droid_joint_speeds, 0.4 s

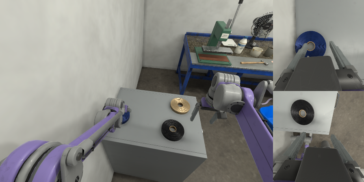R joints 7 10 89 1 80 -7, 453 -233 220, 0 0 -100, 0 -100 0, 80. L joints 1 15 121 1 47 -2, 540 187 89, 54 0 -84, 0 -100 0, 70. Torso joints 205. Camera 42 15 774, 70 13 -70, 18 -98 0

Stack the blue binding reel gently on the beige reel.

[0.00, 0.00, 0.00, 0.00, 0.00, 0.00, 0.00, -0.02, 0.13, 0.19, -0.02, -0.09, 0.03, 0.12, 0.000]
